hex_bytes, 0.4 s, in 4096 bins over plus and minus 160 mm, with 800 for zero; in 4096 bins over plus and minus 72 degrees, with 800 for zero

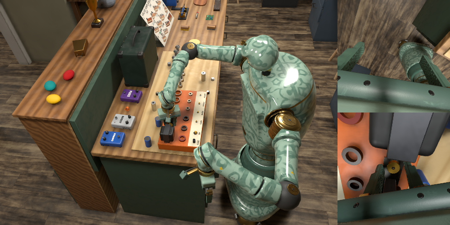R -91 1192 1023, -1 100 1, -97 0 -23, 39. L 59 1036 563, 0 100 0, -10 0 100, 110. Base. Camera 2079, -6 73 68, 100 8 0

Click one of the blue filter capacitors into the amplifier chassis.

73488850F7FC8046ACA56800800800800800800000800800800
